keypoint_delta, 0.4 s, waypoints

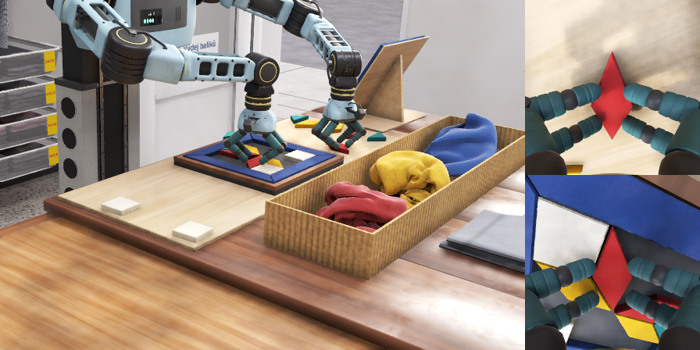R 12 567 1651, 0 100 0, -97 0 24, 26, tips 19 -21 109, 19 21 109, -19 21 109, -19 -21 109. L 221 584 1851, 0 100 0, -87 0 -49, 18, tips 19 17 109, 19 -17 109, -19 -18 109, -19 17 109. Base. Camera 594, 2 34 94, 100 -5 0

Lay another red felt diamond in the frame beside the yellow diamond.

R500500500507500498493500502t500496500i500504500m500504500r500496500 L500500500513500508487500493t500496497i500507496m500507496r500494496 B500500500
